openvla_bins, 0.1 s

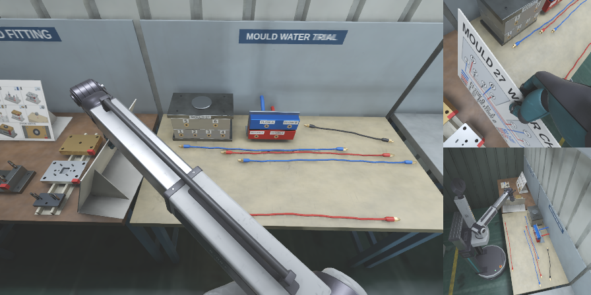R -416 -31 812, -59 53 60, 79 26 55, 2, tips 17 41 122, 21 60 122, 4 55 123, -11 50 118, -27 54 107. Base. Camera 822, 0 -66 -75

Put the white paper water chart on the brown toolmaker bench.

128 128 128 128 128 128 57 128 122 128 128 134 129 128 134 129 128 132 129 128 133 128 128 128 128
